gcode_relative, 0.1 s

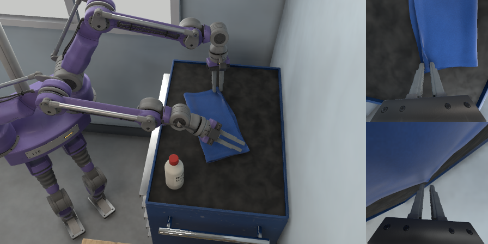R 624 484 37, 68 57 -45, -22 76 61, 14. L 365 611 27, 18 -9 -98, -42 -91 1, 14. Camera 1086 -127 1134, -48 38 -79, 62 78 0

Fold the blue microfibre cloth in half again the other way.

T1 G91 G1 X-2.0 Y1.2 Z5.5 A-0.7 B-0.1 C1.2 S13.8
T2 G91 G1 X0.4 Y1.1 Z5.4 A0.5 B0.2 C-1.5 S14.5
